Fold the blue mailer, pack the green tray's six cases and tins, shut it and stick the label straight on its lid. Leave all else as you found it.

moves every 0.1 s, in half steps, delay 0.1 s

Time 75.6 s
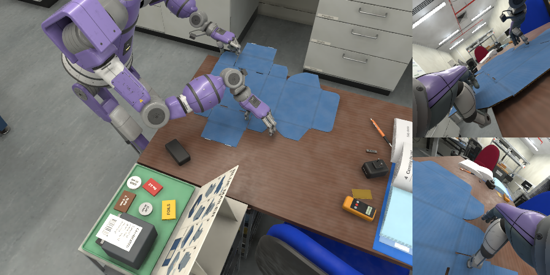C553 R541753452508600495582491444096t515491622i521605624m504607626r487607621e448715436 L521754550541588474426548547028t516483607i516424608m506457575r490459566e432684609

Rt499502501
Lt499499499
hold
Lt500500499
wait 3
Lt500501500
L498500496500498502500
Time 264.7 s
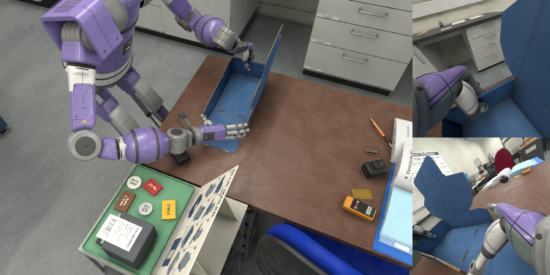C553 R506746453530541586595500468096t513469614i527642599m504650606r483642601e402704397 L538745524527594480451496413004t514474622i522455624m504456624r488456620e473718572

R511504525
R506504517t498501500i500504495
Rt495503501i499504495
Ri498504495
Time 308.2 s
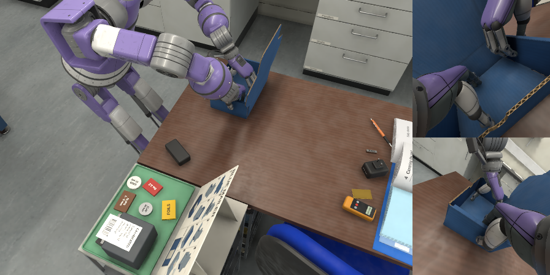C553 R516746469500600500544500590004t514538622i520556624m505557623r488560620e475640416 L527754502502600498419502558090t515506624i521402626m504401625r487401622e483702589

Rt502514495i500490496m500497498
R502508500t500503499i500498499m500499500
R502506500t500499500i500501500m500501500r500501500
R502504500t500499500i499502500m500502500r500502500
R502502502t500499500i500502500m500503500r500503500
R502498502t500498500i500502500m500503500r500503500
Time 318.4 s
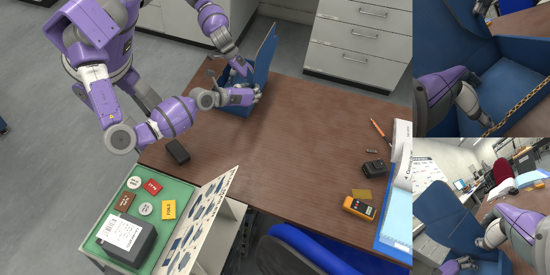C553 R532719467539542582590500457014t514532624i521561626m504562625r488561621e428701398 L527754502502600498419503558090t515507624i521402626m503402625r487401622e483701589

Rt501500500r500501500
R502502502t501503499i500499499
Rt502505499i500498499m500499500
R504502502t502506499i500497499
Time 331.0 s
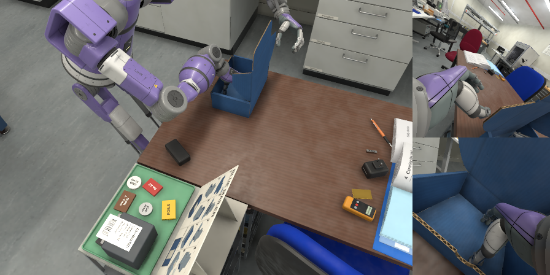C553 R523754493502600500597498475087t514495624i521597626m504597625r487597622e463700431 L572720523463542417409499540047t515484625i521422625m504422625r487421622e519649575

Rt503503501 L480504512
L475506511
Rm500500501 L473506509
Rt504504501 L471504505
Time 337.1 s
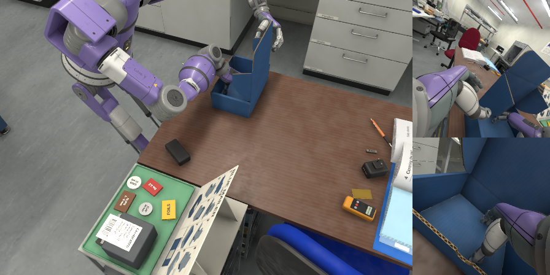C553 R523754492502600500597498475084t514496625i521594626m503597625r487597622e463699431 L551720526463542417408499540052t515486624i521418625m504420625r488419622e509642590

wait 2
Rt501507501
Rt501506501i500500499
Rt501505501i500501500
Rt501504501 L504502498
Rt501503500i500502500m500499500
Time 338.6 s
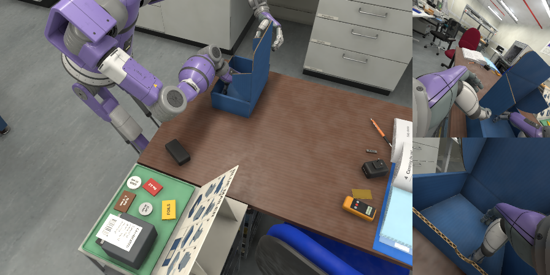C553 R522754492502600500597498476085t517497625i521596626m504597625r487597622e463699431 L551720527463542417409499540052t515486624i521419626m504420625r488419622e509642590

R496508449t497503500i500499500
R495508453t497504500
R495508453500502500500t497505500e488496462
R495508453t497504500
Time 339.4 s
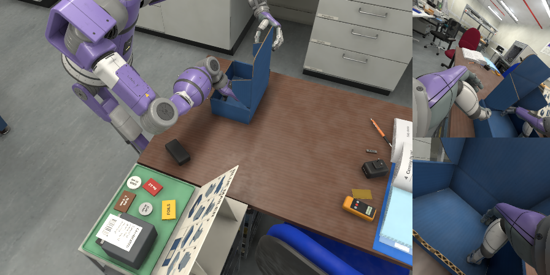C553 R520754473502600500596498473084t518497624i521596626m505596625r487597622e456697415 L551720527463542417408499540052t515486624i521419626m504420625r488419622e509642591

R494508449t497501500
R494508451m500501500e480488465
R494508449
R495508461500502500500
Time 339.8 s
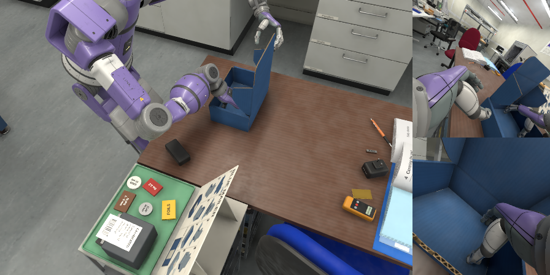C553 R520754463502600500596498473085t519496624i521596626m505596625r487597622e452695408 L551720527463542417409499540052t515486624i521419626m504420625r488419622e509642591

hold
hold
R498508496498500500500
hold
Ri500499500m499499500r500495500
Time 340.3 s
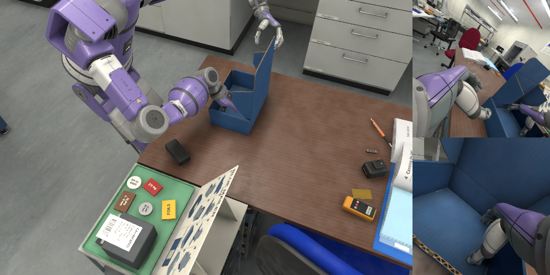C553 R519754461502600500596498472085t518496624i521596626m505596625r487597622e451695407 L551720527463542417409499540052t515486624i521419626m504420625r488419622e509642591

R497488506500500502500t498510501i500494500m499496500r500492500
R498458520t498522501i500488501m499493500r500493500
R494428532500500504500t500533499i500482500m500490500r500496500e528478505
R487420529502500504500t501531496i500482499m500489499r500496500
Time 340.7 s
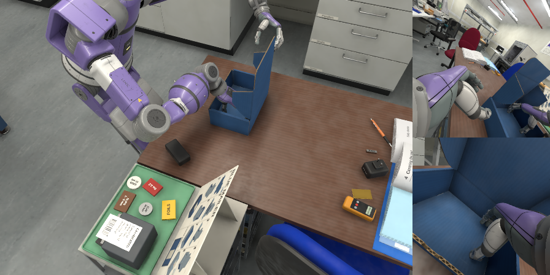C553 R518746465500600500596500472057t516516625i521584626m504590625r487590622e454693408 L551720527463542417409499540052t515486624i521419626m504420625r488419622e509642591

R473424521503500506500t499493499i500504499m500498500r500497500
R462428516503500506500t499486500i500505499m500496500r500495500e511476491 L500500500
R449446504505500505500t499486502i500502500m500495501r500492500
R433466486510500503500t500495500i500498500m500495500r500495500
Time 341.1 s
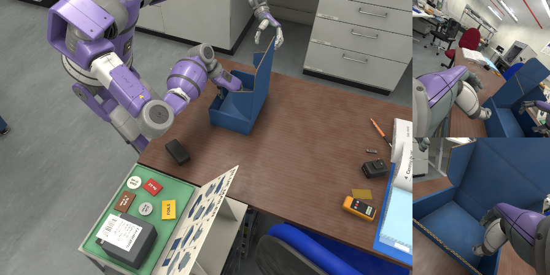C553 R511732468497600503596503472054t515514624i521583625m504583625r487584622e455688405 L551720527463541417409499540052t515486624i521419626m504420625r488419622e509642591

R434486460510496503500i500498500m500498500
R445496433506492503500e424480429
R459502421502492502500
R461504421502492502500
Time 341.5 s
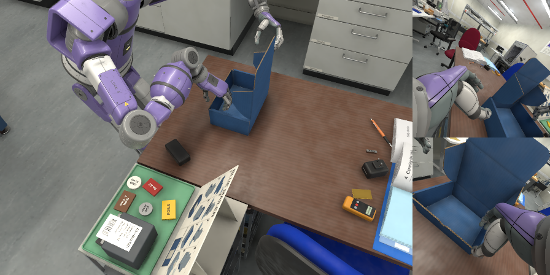C553 R500730459496600507597506475053t515513624i521580625m504581625r487581622e445687396 L551720527463542417409499540052t515486624i521419626m504420625r488419622e509642591

R459504425
R456504426500498502500e415464454
R456506426
R458504429
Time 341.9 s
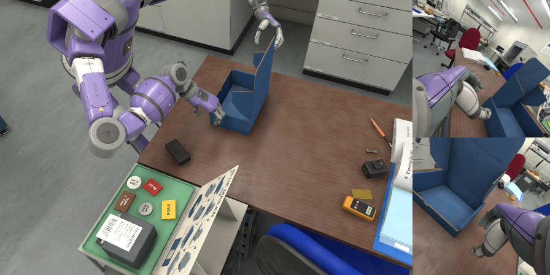C553 R490731441495600507597507478053t515513624i521580625m504581625r487581622e422679382 L551720527463542417409499540052t515486624i521419626m504420625r488419622e509642591

R458506427500502500500
R460506427
R460506427
R457506424
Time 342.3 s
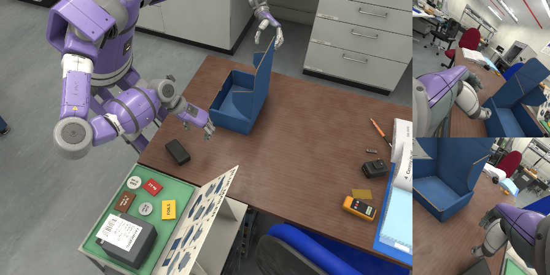C553 R482732426495600507597507478053t515513624i521580625m504581625r487581622e404671378 L551720527463541417409499540052t515486624i521419626m504420625r488419622e509642591

R455508422500502500500
R454510426500504500500
R454512430500504500500
R450514432498506498500
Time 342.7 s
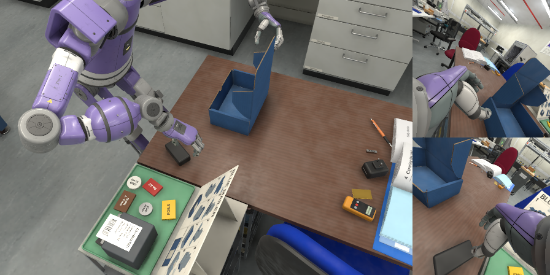C553 R472734411495600507597506476053t515513624i521580625m504581625r487581622e387661379 L551720527463541417409499540052t515486624i521419626m504420625r488419622e509642591

R441516435498508496500
R436516442498508496500
R432516448500506498500
R429516451500506498500
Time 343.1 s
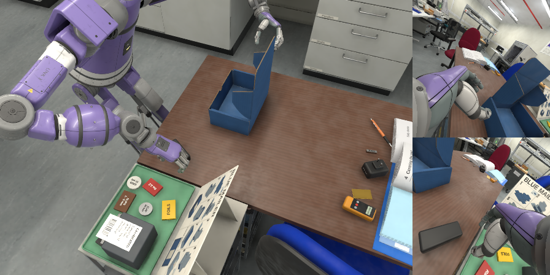C553 R461737400498600507596504472053t515513624i521580625m504581625r487581622e377654382 L551720527463541417409499540052t515486624i521419626m504420625r488419622e509642591

R427518453498506496500e451460526
R429518455498506496500
R429518455498508496500
R429520457498508498500
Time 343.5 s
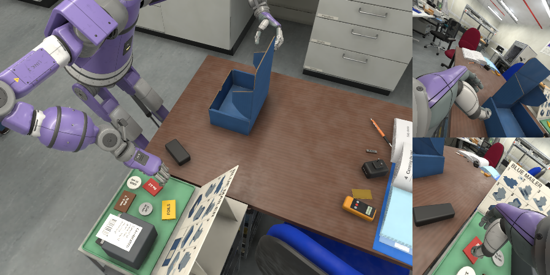C553 R445741389501600506594501467053t515513624i521580625m504581625r487581622e365643388 L551720527463542417409499540052t515486624i521419626m504420625r488419622e509642591

R429522455500506498500
R429528457500506500500
R430534458
R432538458500504500500
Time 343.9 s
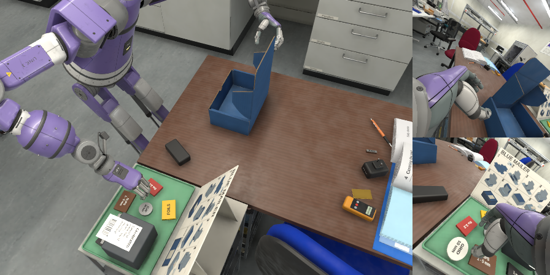C553 R432745381502600506593500463053t515513624i521580625m504581625r487581622e360641392 L551720527463542417409499540052t515486624i521419626m504420625r488419622e509642591

R447530468500504500500
R477514487
R494504497
hold
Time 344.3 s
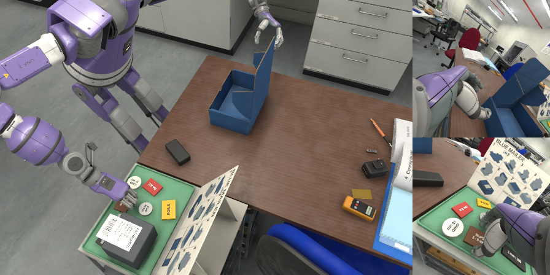C553 R423750376503600506592500462053t515513624i521580625m504581625r487581622e356644395 L551720527463542417409499540052t515486624i521419626m504420625r488419622e509642591

hold
R502502500
R502508500
R502514500
R502516500
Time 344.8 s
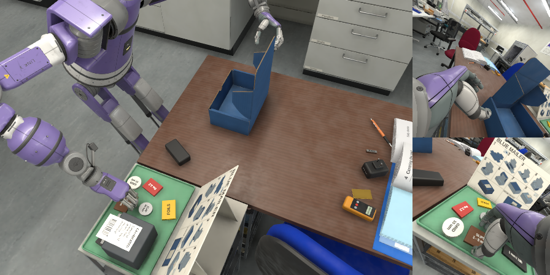C553 R424752376502600506592500462053t515513624i521580625m504581625r487581622e356646395 L551720527463542417409499540052t515486624i521419626m504420625r488419622e509642591

R504512500
hold
Rt501503501
hold
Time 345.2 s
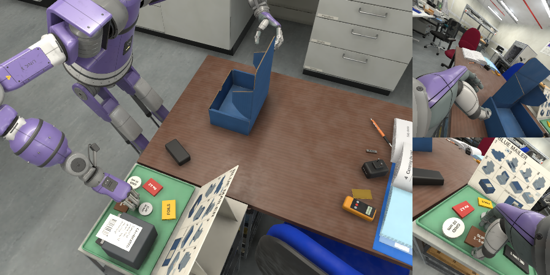C553 R424752376501600506592501462056t514510624i521580625m504581625r487581622e357646394 L551720527463541417409499540052t515486624i521419626m504420625r488419622e509642591

Ri500499500r500499500
Rt501506500i500495500m500495500r500495500
hold
Ri500495500m500495500r500495500
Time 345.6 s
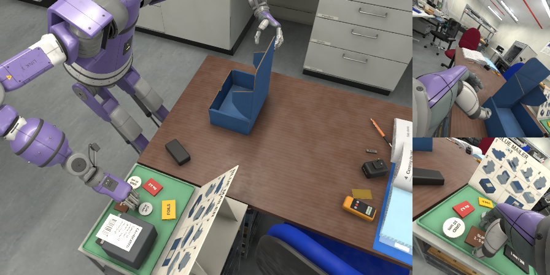C553 R424752376501600506592502462052t513511624i521578625m504579625r487579622e358645393 L551720527463541417409499540052t515486624i521419626m504420625r488419622e509642591

Ri500497500m500496500r500496500
Rt502506501
hold
hold
hold
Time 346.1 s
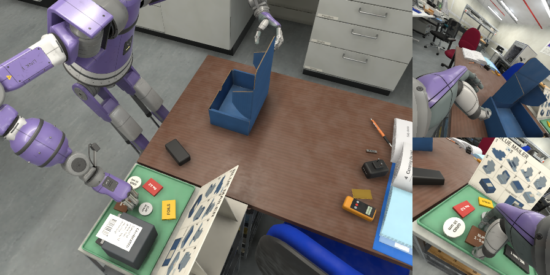C553 R424752376501600506592502462048t513512624i521574625m504574625r487574622e358645393 L551720527463541417409499540052t515486624i521419626m504420625r488419622e509642591

hold
Rt502504500i500499500
Rt503513499i500494499m500497499
Rt503522497i500489498m500494499
Rt504528495i500487497m500493498
Ri500492498
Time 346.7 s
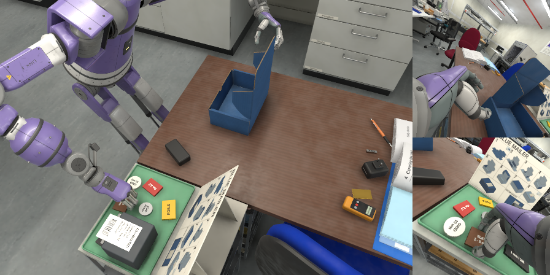C553 R424752377500600507592502462033t514520623i521566624m504569624r487574622e358645393 L551720527463541417409499540052t515486624i521419626m504420625r488419622e509642591

Rt501500501i500508502m500505501
Ri500511502
Rt501498502i500512502m500505501
Ri500510502m500502501
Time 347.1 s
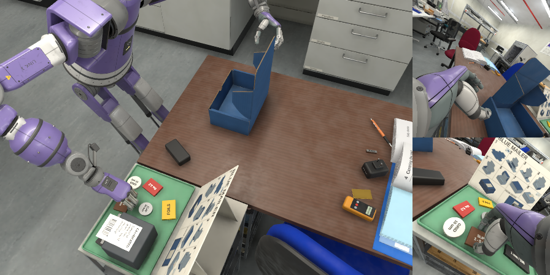C553 R424752376502600506592501462039t515521624i521574625m504574625r487574622e357646394 L551720527463541417409499540052t515486624i521419626m504420625r488419622e509642591

Rt501497502i500502500m500501500r500502500
R498508498t501492501i500503499m500505500r500506500
R498506498t501491501i500501499
R498504500t501490501
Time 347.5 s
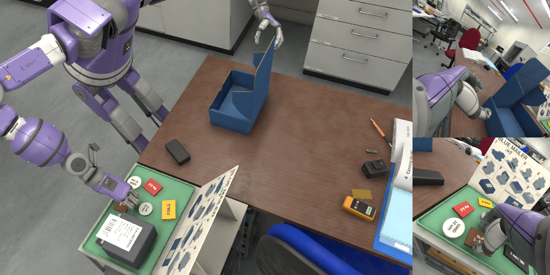C553 R424752376502600506592501462044t515519624i521579625m504578625r487578622e357646394 L551720527463541417408499540052t515486624i521419626m504420625r488419622e509642591

R496500500t501489501m500501500
R494500501
R494502503t500491500
hold
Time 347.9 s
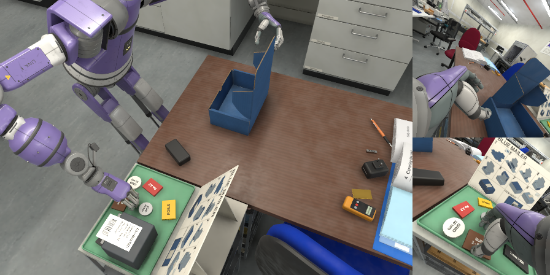C553 R424752376502600506592500462052t516513625i521579625m504580625r487580622e356645394 L551720527463542417409499540052t515486624i521419626m504420625r488419622e509642591

R496502500
R496502500t500497500
hold
Rt499500500
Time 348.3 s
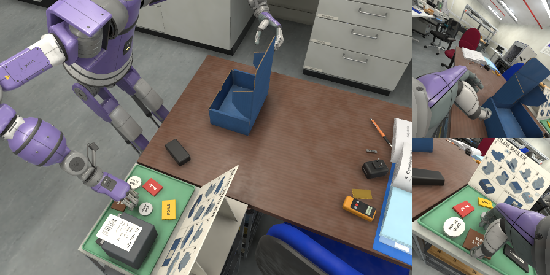C553 R424752377502600506592500462055t516509625i521579625m504580625r487580622e356646395 L551720527463542417409499540052t515486624i521419626m504420625r488419622e509642591

R498504500t499501499
R498508502t499502499
R500510500t499503499
R502510498t500504500
R505510495t500505501
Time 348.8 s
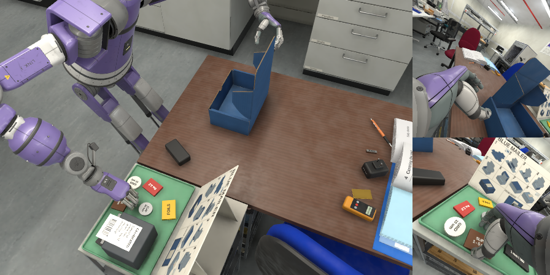C553 R424752377502600506592500461055t514509624i521579625m504580625r487580622e356646395 L551720527463541417409499540052t515486624i521419626m504420625r488419622e509642591

R505510493t501507501
R505510493t501509501
R503512492t501512500
Rt501515500
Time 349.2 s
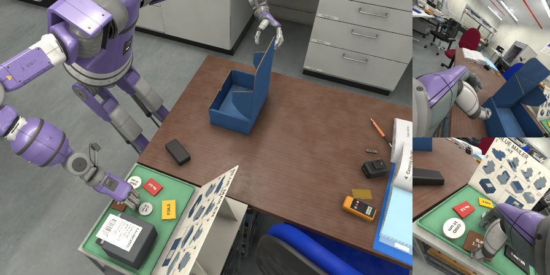C553 R425752377501600506592502461060t514505624i521579625m504580625r487580622e358645393 L551720527463541417409499540052t515486624i521419626m504420625r488419622e509642591

R501510494t502517500
Rt502519500
Rt503521500
Rt504523500
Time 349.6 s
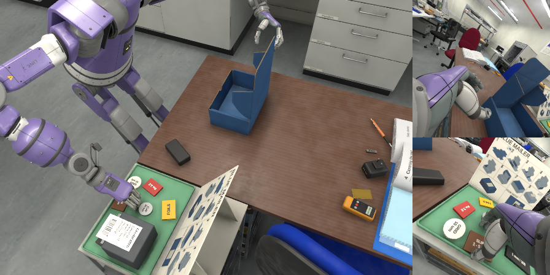C553 R425752377500600507592503461060t513505624i521579625m504580625r487580622e359645392 L551720527463541417409499540052t515486624i521419626m504420625r488419622e509642591

Rt504525499
Rt504526499
Rt505528498
Rt505530498
Rt505531497
Rt505532496
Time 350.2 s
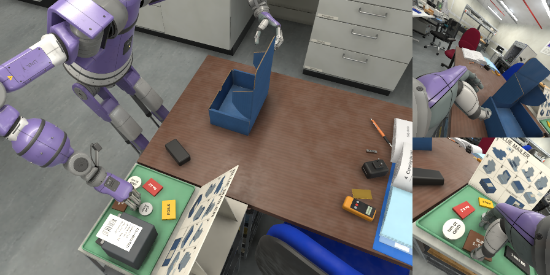C553 R425752376500600506592503461057t514508625i521579625m504580625r487580622e359645392 L551720527463541417409499540052t515486624i521419626m504420625r488419622e509642591

hold
Rt501513497
R500496498t500510498i500496500
R500486502t499507498i500495500
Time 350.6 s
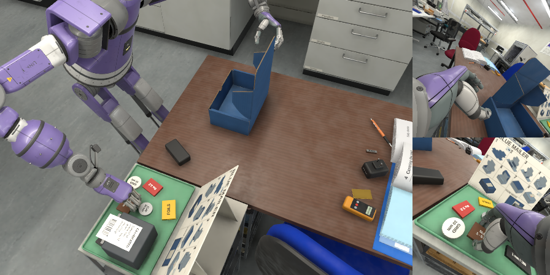C553 R425753376502600505592500462041t519526624i521583625m504582626r487580622e357647394 L551720527463542417408499540052t515486624i521419626m504420625r488419622e509642591

R498480504t498504499i500494500m500496500
R496484504t497499500i500494500
R498492502t497487502i500499500m500499500
Rt498485502i500501500
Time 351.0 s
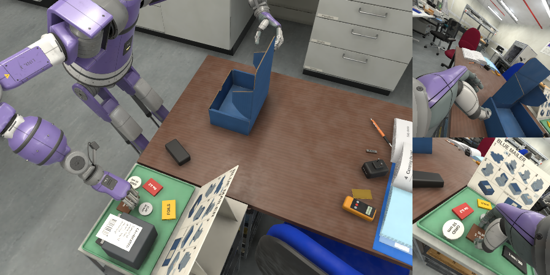C553 R425750377502600505592500461035t516528623i521577625m504578625r487580622e356644395 L551720527463542417409499540052t515486624i521419626m504420625r488419622e509642591

Rt499487501i500502500m500501500
hold
hold
R494500501t500507500i500494500m500494500r500494500
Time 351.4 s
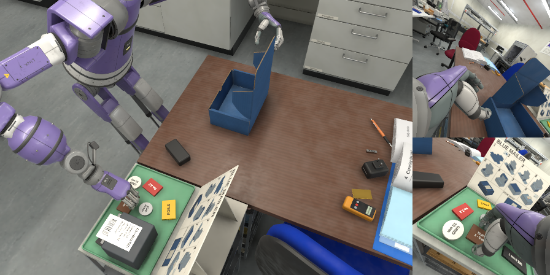C553 R425750377502600506592500461049t515515624i521579625m504579625r487580622e356644395 L551720527463542417409499540052t515486624i521419626m504420625r488419622e509642591

R490502503500498500500t500513500i500488500m500488500r500489500
R487502505500496500500i500488500m500488500r500488500
R488502503500496500500t500503500i500498500m500499500r500493500
R488502503500496500500t501512497i500493498m500497498r500495500
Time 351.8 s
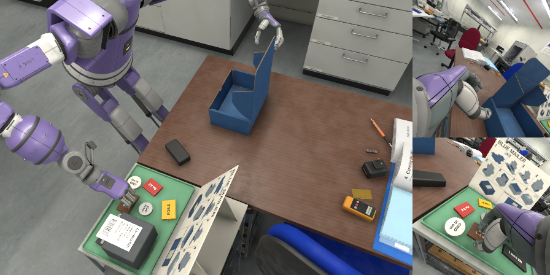C553 R423750377502600506593500463026t515527624i521568625m504568626r487569622e355644395 L551720527463542417409499540052t515486624i521419626m504420625r488419622e509642591

R490502503t500502500i500497500m500497500
Rt501505499i500495499m500496499
R498500502t501512496i499492498m500494499
Rt500498500i500501500m501500500
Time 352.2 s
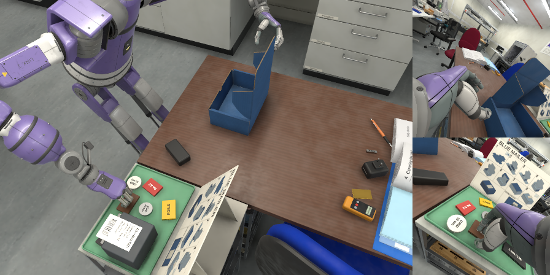C553 R421750378502600506593500464015t516534623i521562624m504565624r487566622e354644396 L551720527463542417409499540052t515486624i521419626m504420625r488419622e509642591

Rt500505499i500497500m500498500
Rt499490503i500505502m500502501
R500502500t500500501i500499500m500499500
R500506500t499494502i500503501m500501501
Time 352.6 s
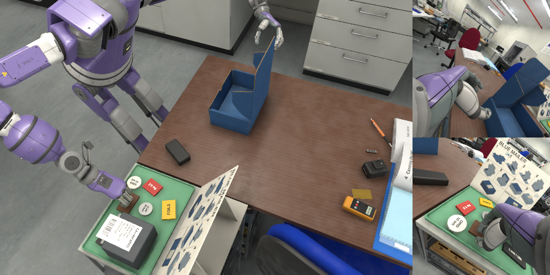C553 R421750378502600506593500464016t515533623i521563625m504564625r487566622e354644397 L551720527463542417409499540052t515486624i521419626m504420625r488419622e509642591

R500508500t500497501
R500508500
hold
hold
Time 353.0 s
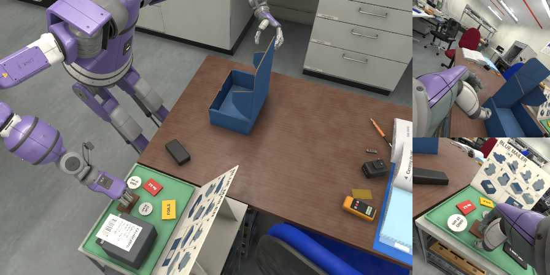C553 R421751378503600505594499465020t515529624i521564625m504564625r487566622e354645397 L551720527463542417409499540052t515486624i521419626m504420625r488419622e509642591

R502506496
R509506493m500502501
R511506489
R511504489i500503500m500504502
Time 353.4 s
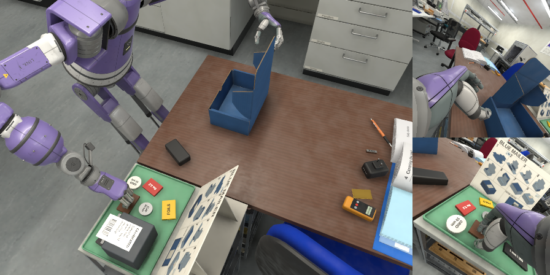C553 R422751377503600505594499465018t515529624i521562625m504562624r487566622e355645396 L551720527463542417409499540052t515486624i521419626m504420625r488419622e509642591

R511504489m500505502
R511504491i500504501
R507504495m499506503
R502504498
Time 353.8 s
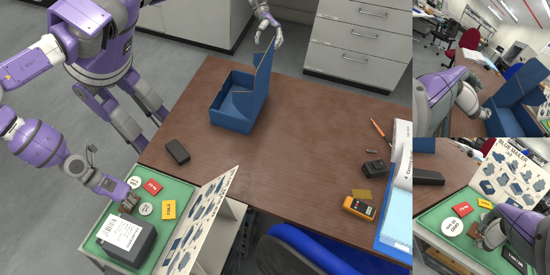C553 R424751375503600505594499465020t515529624i521564625m504563624r487566622e357645394 L551720527463542417409499540052t515486624i521419626m504420625r488419622e509642591

Ri501503501m499506503
Rm500506503
Rm500507503
R494504501
R490504503
R485504506
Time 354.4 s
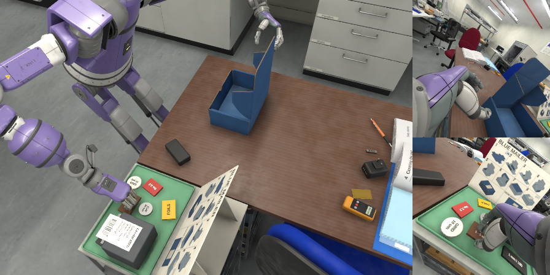C553 R424751375503600505594499465022t515529624i522567626m504565625r487566622e357645394 L551720527463542417409499540052t515486624i521419626m504420625r488419622e509642591

R485506508i499498499
hold
R494506503m500499501
R496502502m501498500
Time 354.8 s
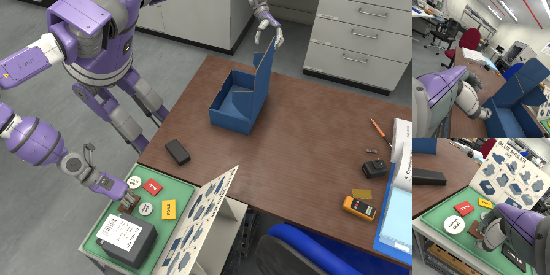C553 R422751376503600505594499465024t515529624i521565625m504570627r487566622e355645396 L551720527463542417409499540052t515486624i521419626m504420625r488419622e509642591

R496496500m501497500
R500490498m501496499
R504486498m500496499
hold
